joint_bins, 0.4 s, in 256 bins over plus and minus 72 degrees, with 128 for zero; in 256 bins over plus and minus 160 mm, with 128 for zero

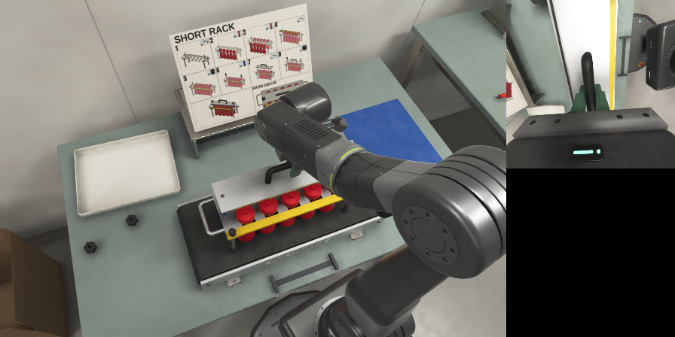R joints -2 14 102 0 64 -79, 419 -54 332, 0 0 -100, -99 17 0, 16. Torso joints 467. Base. Camera 96 255 1082, 43 -26 -87, -50 -86 1

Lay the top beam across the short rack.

128 129 128 128 127 128 0 128 128 128 128
